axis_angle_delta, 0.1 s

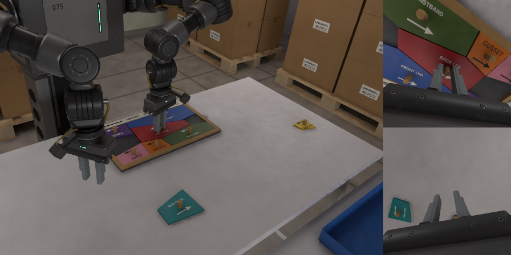R 596 -242 99, 0 0 -100, -88 -47 0, 28. L 450 87 27, 0 0 -100, 19 -98 0, 18. Base. Camera 1181 -538 691, -56 60 -57, 69 72 8

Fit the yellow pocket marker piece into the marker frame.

right position: 0.0 0.0 0.0
left position: 0.0 0.1 2.0; gripper: 2.8
base: 0.0 0.0 0.0
